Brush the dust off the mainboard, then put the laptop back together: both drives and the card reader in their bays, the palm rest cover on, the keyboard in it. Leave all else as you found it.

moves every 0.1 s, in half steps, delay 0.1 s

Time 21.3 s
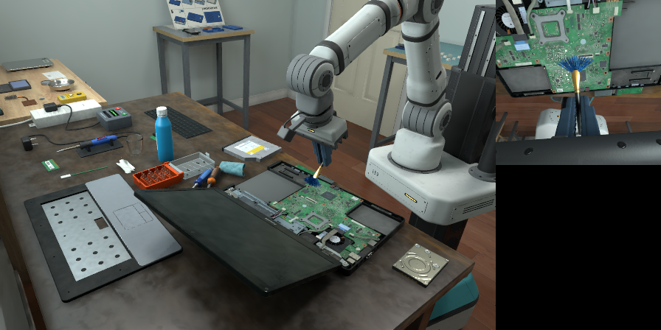C529 R543607440528592527431500572006e593524481

R461532508
R461532508500498500500
R465532508500498500500
R467530507
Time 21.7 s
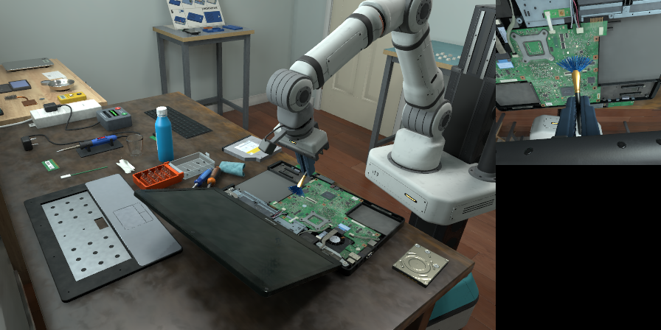C529 R535614441528592528430500571006e586529479

R471526505502500500500
R481518504
R490510503
R494504501
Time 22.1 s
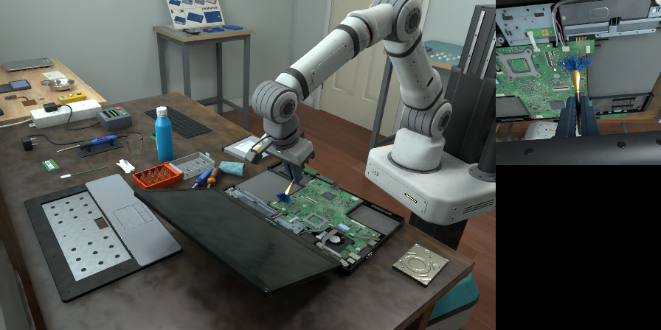C529 R530619442529591529430500571006e582532478

hold
R500500500500500498500
hold
hold
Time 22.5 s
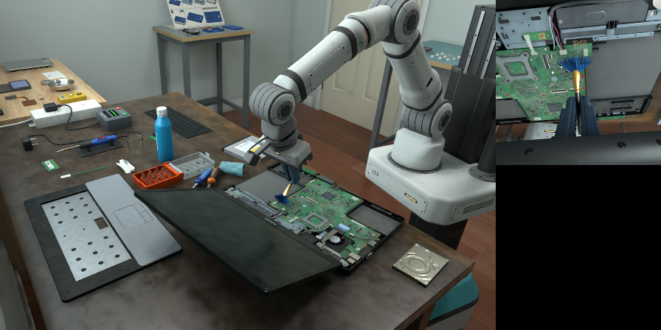C529 R529619442529591529430500571006e582533477

hold
R502500500
R502502500
R502502500
R502504500
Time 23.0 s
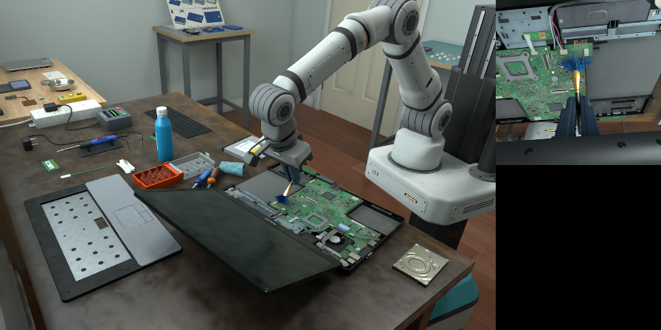C529 R529619442529591529430500571006e582533477

R500504500
R500504500
R500506500
R502506502
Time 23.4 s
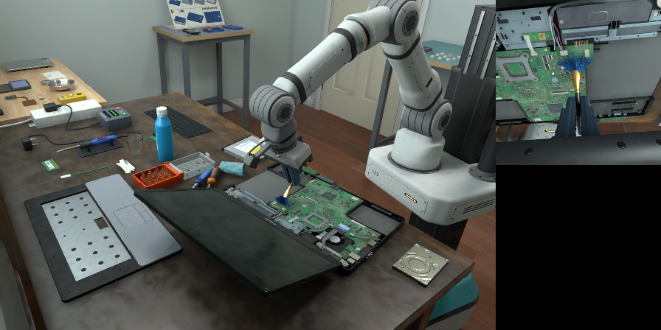C529 R530620442529591529430500571006e582533477

R502506502
R502504500
R500504500
R500504500
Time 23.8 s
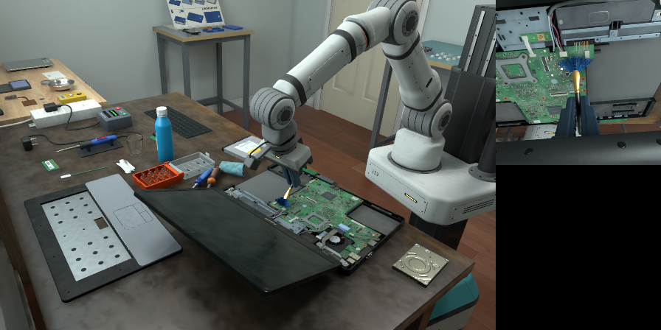C529 R530622442529591529430500571006e581533477

R500506502
hold
R500502500
R500500500
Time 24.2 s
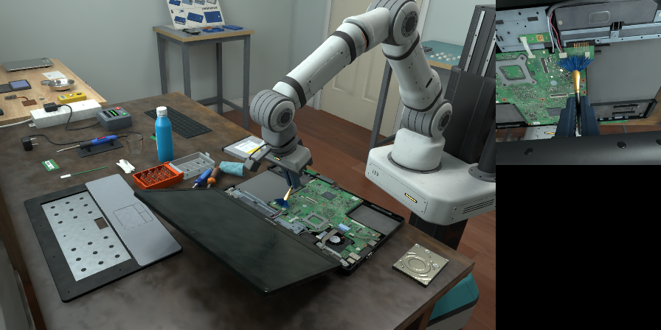C529 R530623443529591529430500571006e581533477

hold
hold
hold
hold
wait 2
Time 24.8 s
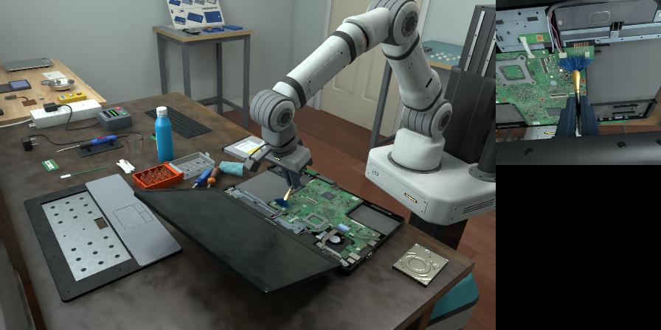C529 R530623443529591529430500571006e581533477

hold
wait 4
R502498502
R506498505
R511498511
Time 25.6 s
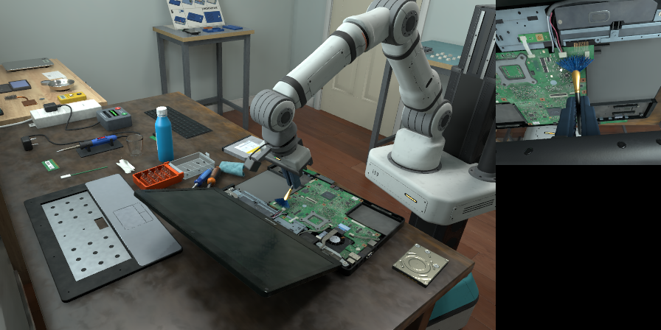C529 R530622443529591529430500571006e582533477

R516500518
R522500522498498500500
R525500525
R527498525500500500500
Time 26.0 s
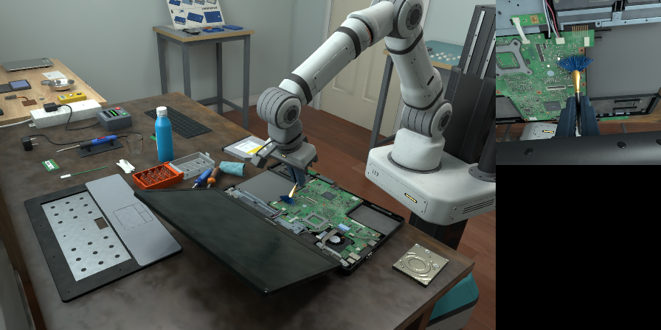C529 R535623447529592528429501571006e585529481

R527498525
R525498525
R525500527
R525500527
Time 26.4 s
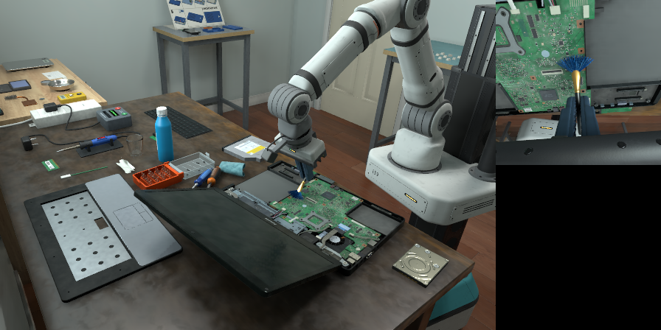C529 R540623453529591528429500571006e589524484

R525498527
R525500527
R525500525
R525500525
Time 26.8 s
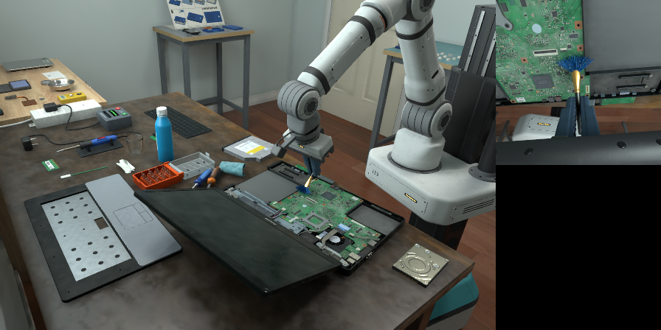C529 R546623459529591528429500571006e594520488

R525498527
R525500527
R527500525
R527500525
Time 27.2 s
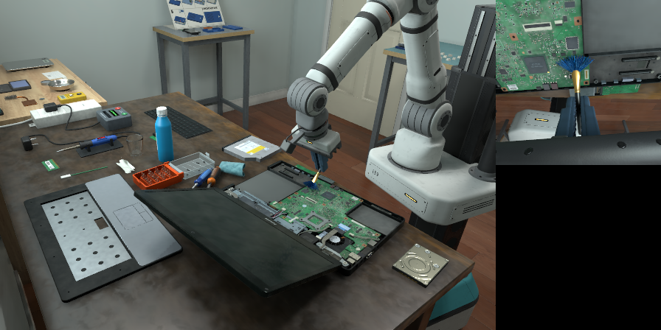C529 R551623464529591528430500571006e598517492

R525498525
R525498527
R524494525
R524490519
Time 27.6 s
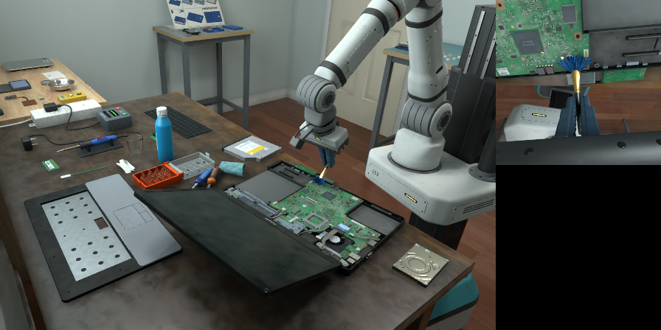C529 R557622470529591528430500571006e603514496

R521486512
R510482497
R496480481
R478484461
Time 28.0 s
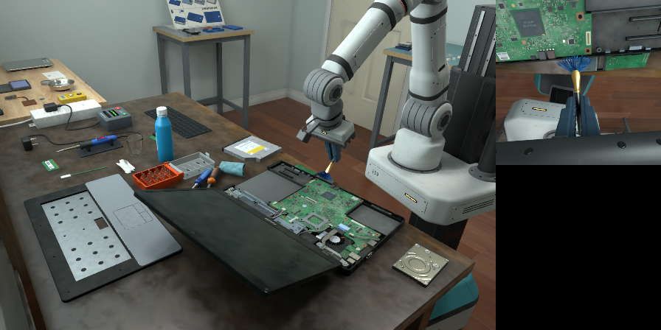C529 R559618470529591528429500571006e605513497

R465490448
R456494441
R454496439
R452498439
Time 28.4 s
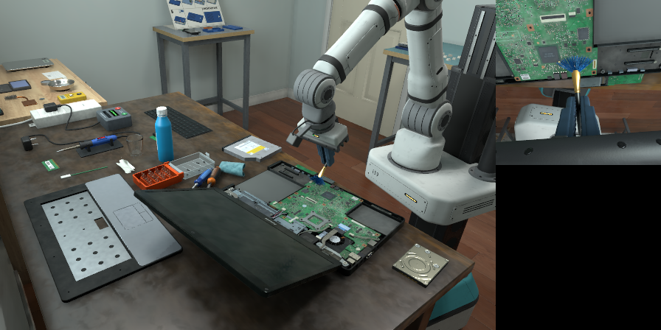C529 R550617457529591529429500571006e598518489

R450500438
R448502438
R450504438
R454504445
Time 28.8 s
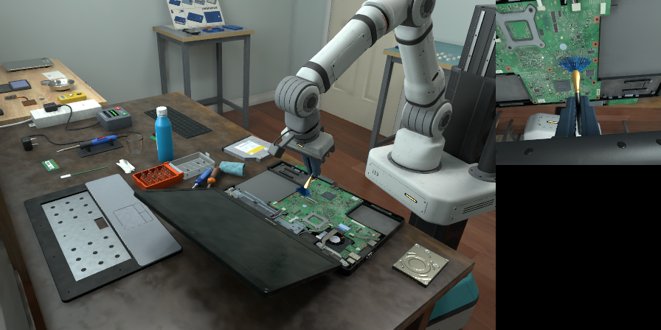C529 R539617444529591529429500571006e589526480

R461502454
R471502467
R482502478
hold
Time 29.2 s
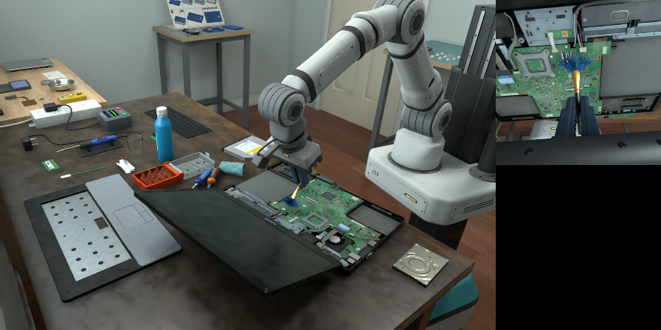C529 R533618436529591529430500571006e583533475

R498500498
hold
hold
R500502500502500498500
R500504500505500494500
